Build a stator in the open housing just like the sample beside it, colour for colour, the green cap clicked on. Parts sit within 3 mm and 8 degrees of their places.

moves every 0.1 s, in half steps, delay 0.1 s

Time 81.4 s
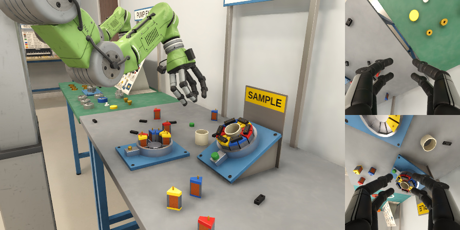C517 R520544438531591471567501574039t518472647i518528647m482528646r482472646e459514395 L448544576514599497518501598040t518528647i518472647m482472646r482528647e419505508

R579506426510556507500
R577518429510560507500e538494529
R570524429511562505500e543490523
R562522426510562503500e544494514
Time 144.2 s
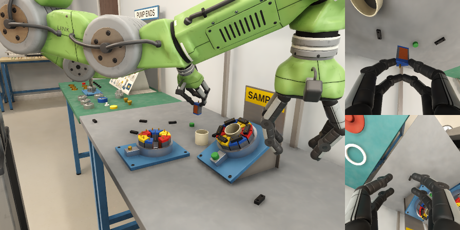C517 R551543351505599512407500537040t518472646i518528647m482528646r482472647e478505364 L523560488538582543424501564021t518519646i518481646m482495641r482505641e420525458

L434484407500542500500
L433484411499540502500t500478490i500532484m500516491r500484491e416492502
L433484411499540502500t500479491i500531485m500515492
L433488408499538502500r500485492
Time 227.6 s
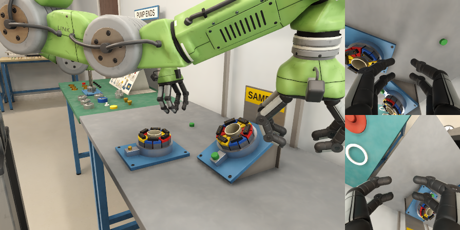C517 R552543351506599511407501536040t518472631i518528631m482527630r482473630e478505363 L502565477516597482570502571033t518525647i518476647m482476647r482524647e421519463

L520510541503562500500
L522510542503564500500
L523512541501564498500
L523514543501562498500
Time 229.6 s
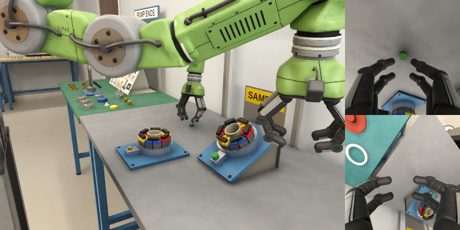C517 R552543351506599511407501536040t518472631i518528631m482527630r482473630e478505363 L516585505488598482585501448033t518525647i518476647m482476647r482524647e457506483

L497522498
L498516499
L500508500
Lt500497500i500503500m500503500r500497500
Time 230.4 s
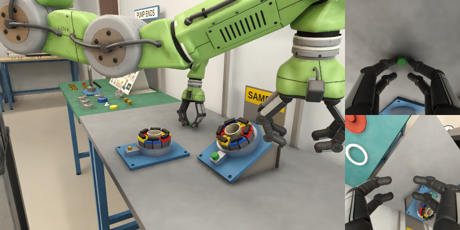C517 R552543351506599511407501536040t518472631i518528631m482527630r482473630e478505363 L517589504488598482585501448021t518518647i518481647m482481647r482519647e458507483

Lt500486495i500521492m500521492r500479492
Lt500487495
Lt500486495
L497496500
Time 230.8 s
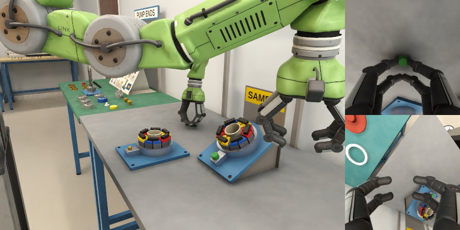C517 R552543351506599511407501536040t518472631i518528631m482527630r482473630e478505363 L517589504488598482585501448015t518516646i518485645m482494642r482506642e458507483

L497484500
L497466498
L495442497503502500500
L492422494505502496500
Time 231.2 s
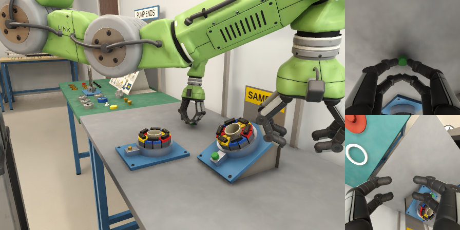C517 R552543351506599511407501536040t518472631i518528631m482527630r482473630e478505363 L517586504488598482585501448015t518516646i518484646m482494642r482506642e457506483

L481410482510502493500e458482470
L469404464516504492500
L452412439520504489500
L442428422521506488500
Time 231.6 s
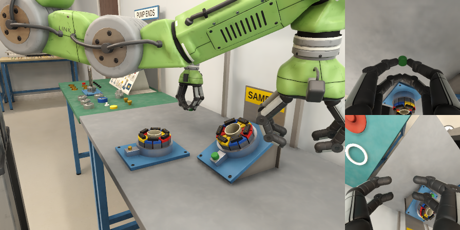C517 R552543351506599511407501536040t518472631i518528631m482527630r482473630e478505363 L513566499495600492584500446015t518516646i518484646m482494642r482506642e443504472

Re503498500 L433450411518506488500e402522438
L432466405517506490500
L435482402512506494500
L436488401507508497500
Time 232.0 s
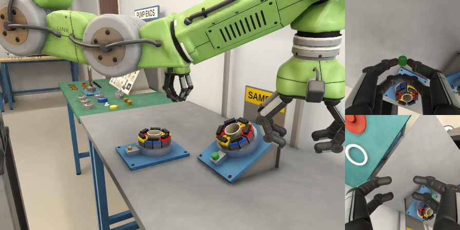C517 R552543350506599512407501536040t518472631i518528631m482527630r482473630e478504363 L500556481504600506582500443015t518516646i518484646m482494642r482506642e422508460

L435498398499506502500
L432506395494506505500
L427510399489506509500
L422512403485508514500
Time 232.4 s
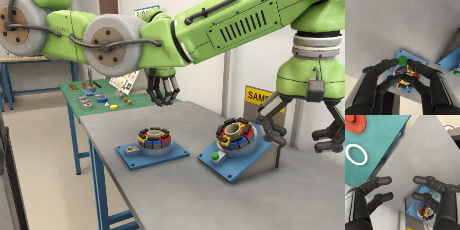C517 R552543351506599511407501536040t518472631i518528631m482527630r482473630e478504363 L487556459504600506579500439015t518516646i518484646m482494642r482506642e408508457

L418520412480506518500
L415530423479506519500
L418548432480506518500
L427562441481504516500
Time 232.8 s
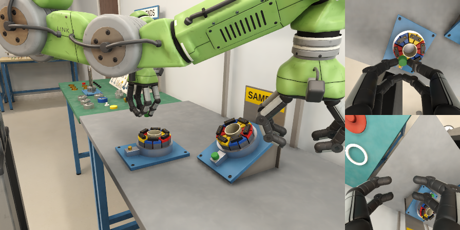C517 R552543351506599511407501536040t518472631i518528631m482527630r482473630e478504363 L471561441493600494576501435015t518515646i518484646m482494642r482506642e399510458

L447570457484502513500
L467568474490502507500
L484554488495500504500
L492538497
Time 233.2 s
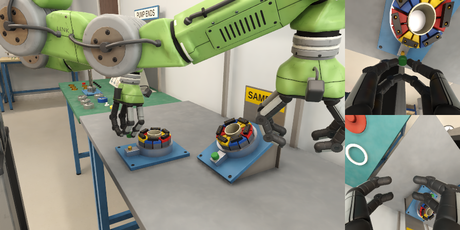C517 R552543351506599511407501536040t518472631i518528631m482527630r482473630e478504363 L462574433486598486575501434015t518515646i518484646m482494642r482506642e396516459

L497520500
hold
hold
hold
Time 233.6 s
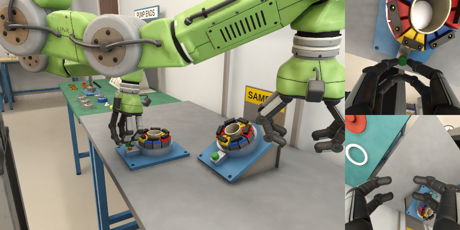C517 R552543351506599511407501536040t518472631i518528631m482527630r482473630e478504363 L461578433486598485575501434015t518515646i518484646m482494642r482506642e396517459

R497502500 L499506504
L503506507
Re500500500 Le504512498
hold
L498502499
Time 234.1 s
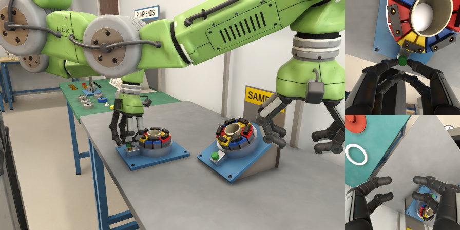C517 R552544351506599511407501536040t518472631i518528631m482527630r482473630e478505363 L462579434485598485575501434015t518515646i518484646m482494642r482506642e396519459

L498504499
L497508500
L497508500
L497506500
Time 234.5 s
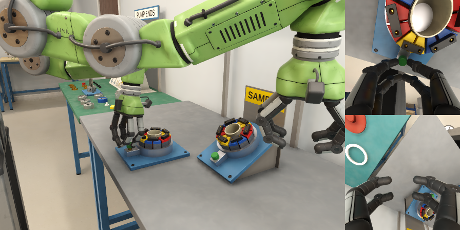C517 R552544351506599511407501536040t518472631i518528631m482527630r482473630e478505363 L462580434485598485575501434015t518515646i518484646m482494642r482506642e396519459

L497504500
hold
hold
hold
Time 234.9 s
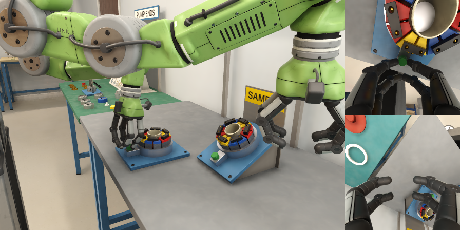C517 R552544351506599511407501536040t518472631i518528631m482527630r482473630e478505363 L462581434486598485575501434015t518515646i518484646m482494642r482506642e396519459

hold
hold
L497496500
hold
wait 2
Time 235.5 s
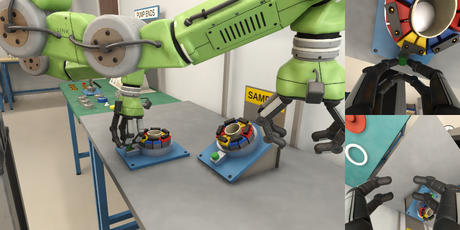C517 R552544351506599511407501536040t518472631i518528631m482527630r482473630e478505363 L462580434486598485575501434015t518515646i518484646m482494642r482506642e396519459

L499498502t500492497i500511496m500505498r500495498
Lt500499500i500502500m500501500r500499500
Lt500501500i500499500m500499500r500501500
Lt500501500i500499500m500499500r500501500
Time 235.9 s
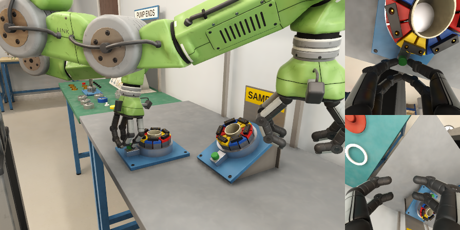C517 R552544351506599511407501536040t518472631i518528631m482527630r482473630e478505363 L462580434486598485575501434018t518517647i518483646m482493643r482507643e396519459

Lt500502500i500498500m500498500r500502500
Lt500502500i500498500m500497500r500503500
Lt500505500i500495500m500491502r500509502
Lt500504500i500496500m500489503r500511503
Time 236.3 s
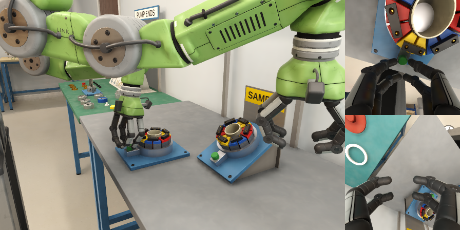C517 R552544351506599511407501536040t518472631i518528631m482527630r482473630e478505363 L462580434486598485575501434023t518520647i518480646m482489643r482511643e396519459

Lm500489503r500511503
hold
Li500499500m500495501r500504501
Lr500503501
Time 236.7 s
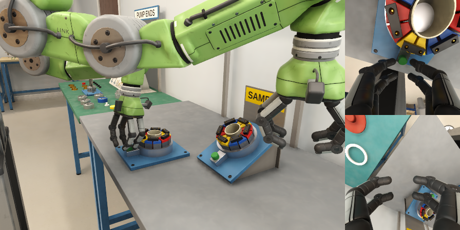C517 R552544351506599511407501536040t518472631i518528631m482527630r482473630e478505363 L462580434486598485575501434029t518523647i518477647m482478646r482521646e396519459

L498498499
L501494498
L501488498
L503482500
L500484500t500495500i500504500m500504500r500495500
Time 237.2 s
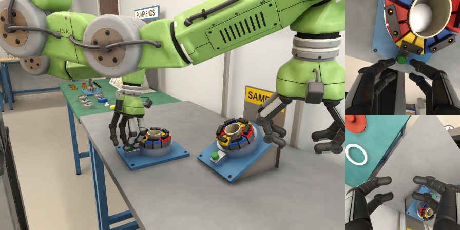C517 R552544351506599511407501536040t518472631i518528631m482527630r482473630e478505363 L463579434486598485575501434030t518523647i518477647m482477646r482523647e397519459

L497490500i500505500r500494500
L496498502t500495500i500505500m500504500
L496506502t500495500i500505500m500504500r500494500
L497512500t500495500i500505500m500504500r500494500
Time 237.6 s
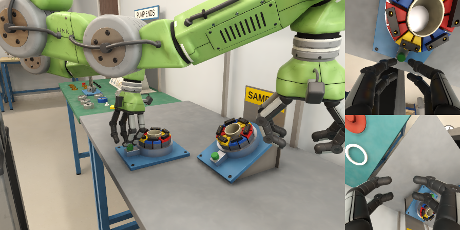C517 R552544351506599511407501536040t518472631i518528631m482527630r482473630e478505363 L463577434486598485575501434020t518517647i518482647m482481646r482517647e397518459

L497514500t500495500i500505500m500504500r500494500
L497514500t500495500i500505500m500504500r500494499
L497510500t500495500i500500501m500504500r500494499
R497500500 L497512498t500501500i500499500m500504500r500495500
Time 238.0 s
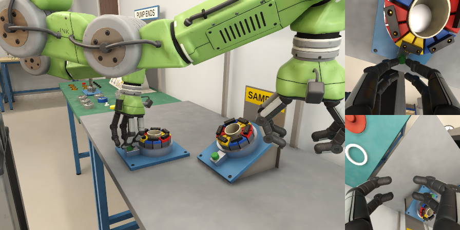C517 R552544351506599511407501536040t518472631i518528631m482527630r482473630e478505363 L463580434486598485575501434010t518511647i518485647m482486646r482510647e397519459

L497514498t500501500m500504500r500495500
L496516499i500501500m500504500r500496500
Li500499501m500504500
Li500498501m500504500
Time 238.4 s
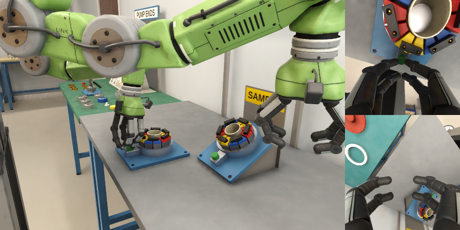C517 R552544351506599511407501536040t518472631i518528631m482527630r482473630e478505363 L463580433486598485575501434011t518511646i518484645m482490646r482505647e397520459

Lm500505500
Lt500497499i500503500m500505498r500495498
Lt500495498i500507499m500508496r500491496
R499498502
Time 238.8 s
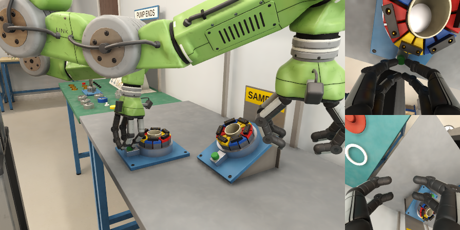C517 R552544351506599511407501536040t518472631i518528631m482527630r482473630e478505363 L463580433486598486575501434010t518510646i518484645m482493646r482505647e397520459

L496508502
L496500502
L497492500t500497499i500504499m500504498r500495498
L497488500t500499500i500500499m500501500r500499500
L499488502t500501500i500498500m500499500r500501500
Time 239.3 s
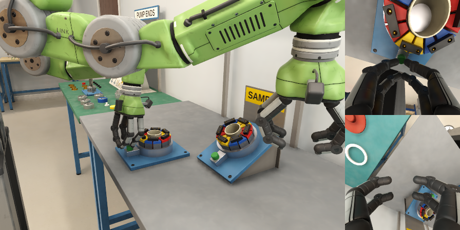C517 R552544351506599511407501536040t518472631i518528631m482527630r482473630e478505363 L463579433486598485575501434007t518508645i518486645m482492646r482505647e397519459

L499492502t500505501i500495501m500496500r500504500
L497500500t500511501i500488502m500489500r500515500
L497510500t500512501i500487501m500486500r500517500
L500516500i500491501m500489500
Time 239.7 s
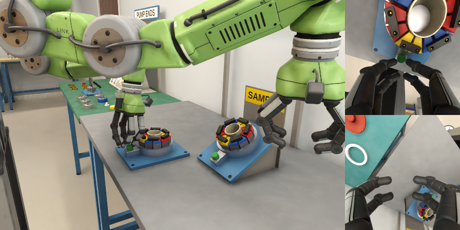C517 R552544351506599511407501536040t518472631i518528631m482527630r482473630e478505363 L463579433486598485575501434027t518519647i518476646m482483647r482516647e397519459

L499516502i500497500
L499512502i500501500
Li500503500
L496502499i500504500
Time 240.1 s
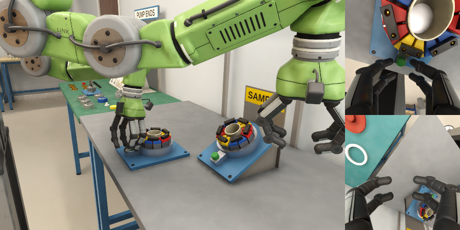C517 R552544351506599511407501536040t518472631i518528631m482527630r482473630e478505363 L463582434485598485575501434033t518523647i518473646m482477647r482523647e397520459

Lt500498500i500501500m500501500r500498500
Lt500494500i500505500m500507500r500494500
Li500510500m500510500
Lt500494500i500511500m500505500r500494500
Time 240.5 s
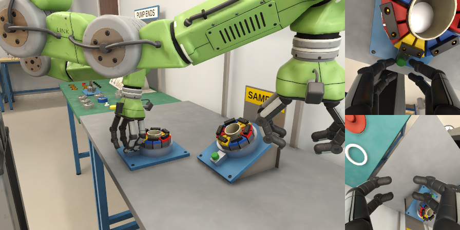C517 R552544351506599511407501536040t518472631i518528631m482527630r482473630e478505363 L463582433486598485575501434023t518518647i518479646m482482647r482519647e397520459

Lt500495500i500504500m500505500r500494500
Lt500498499i500503499m500503499r500497499
L500500500t500498498i500505498m500505498r500496498
Lt500496498i500508498m500506498r500495498
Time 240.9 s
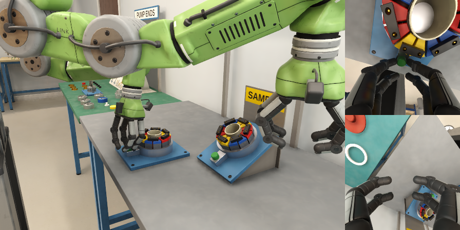C517 R552544351506599511407501536040t518472631i518528631m482527630r482473630e478505363 L463582434485598485575501434018t518515646i518481647m482487646r482514646e397520459

hold
L498496499i500507498
L498494499
L499492502
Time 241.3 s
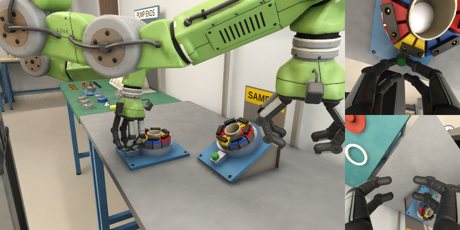C517 R552544351506599511407501536040t518472631i518528631m482527630r482473630e478505363 L463581433486598485575501434017t518514646i518481647m482492645r482510645e397520459

L499492502
hold
L497496500
Li500508497
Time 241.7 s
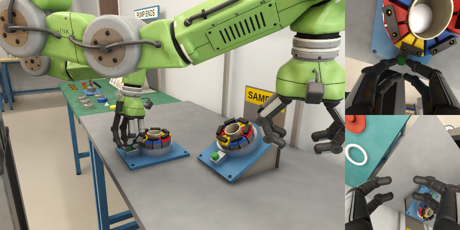C517 R552544351506599511407501536040t518472631i518528631m482527630r482473630e478505363 L463580434486598485575501434017t518514646i518481647m482492644r482510645e397520459

hold
Lt500498500i500506498
Lt500499500i500502500
Lt500501500i500499500
Li500498500m500499500r500501500
Lt500502500i500498500m500497500r500503500
Lt500503500i500497500m500496500r500504500
Lt500505500i500496500m500494500r500506500
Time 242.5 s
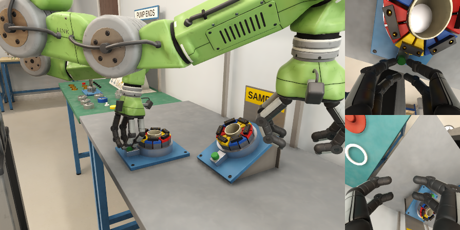C517 R552544351506599511407501536040t518472631i518528631m482527630r482473630e478505363 L463580434486598485575501434019t518515646i518480647m482491644r482511645e397520459

Lt500506500i500495500m500489501r500509501
Lt500505500i500498500m500490502r500509501
Lm500492502
L497498500t500502500m500495501r500504501
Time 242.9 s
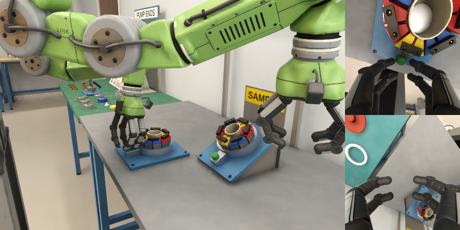C517 R552544351506599511407501536040t518472631i518528631m482527630r482473630e478505363 L463580434486598485575501434030t518522646i518476647m482479646r482521646e397520459

L498482499t500507500i500495500m500492500r500508501
L498462499t500512500i500489500m500487500r500513501
L502440497t500514500i500487500m500486500r500515500
L510424497
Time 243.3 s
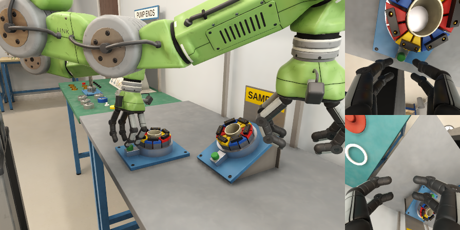C517 R552544351506599511407501536040t518472631i518528631m482527630r482473630e478505363 L463573433486598485575501434050t518533646i518467647m482468646r482532647e397517459

L530414492500502500500m500494500e541472490
L554414487502502501500r500502500e566476486
L578428477505504496500e588482479
L594444471507506493500i500499500
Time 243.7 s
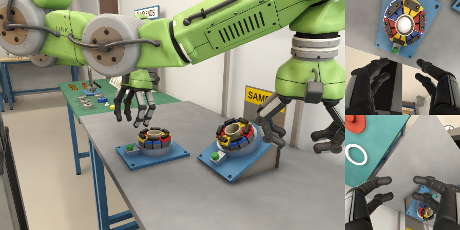C517 R552544351506599511407502536040t518472631i518528631m482527630r482473630e478504363 L474557431487598487574501433059t518538646i518463647m482462646r482538646e410512456

L601460468511508488500
L600466470513510485500
L579464485516514482500
L549456507517518480500
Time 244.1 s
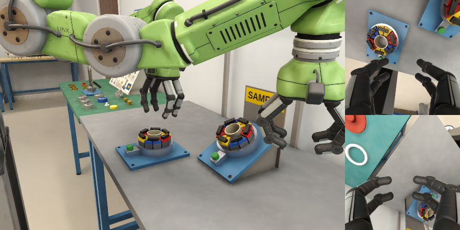C517 R552544351506599511407501536040t518472631i518528631m482527630r482473630e478504364 L494549426494600497569502428060t518538646i518462647m482462646r482538646e427507450

L488462531516522477500e464500506
L428476550516524474500
L395494558516524474500
L390506559516524477500
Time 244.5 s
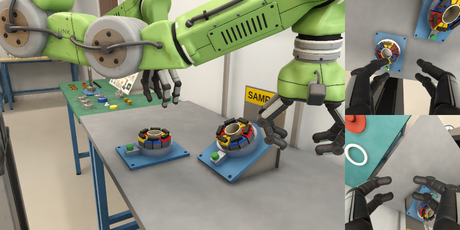C517 R552544351506599512407501536040t518472631i518528631m482527630r482473630e478505364 L485544434512599507556499417060t518538646i518462647m482462646r482538646e411509455

L404522552516522482500
L424532542510518485500
L445532530507512490500
L461528521503506495500
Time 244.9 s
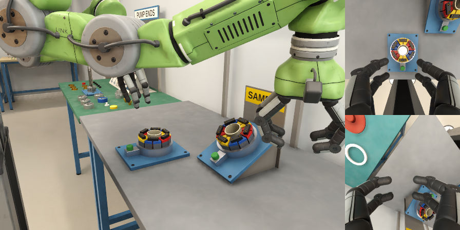C517 R552544351506599511407501536040t518472631i518528631m482527630r482473630e478505363 L469549443525596512545500411060t518538646i518462647m482462646r482538646e388514465

L477516511
L489506505
L494500501502502501500
hold
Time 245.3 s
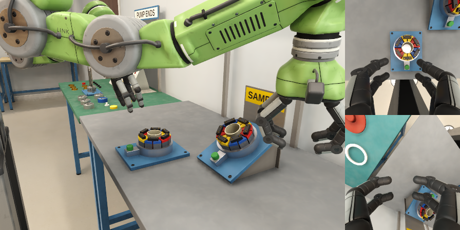C517 R552544351506599511407501536040t518472631i518528631m482527630r482473630e478505363 L467551445526596513544500410060t518538646i518462647m482462646r482538646e384515466

L497500500500500500500
hold
hold
hold
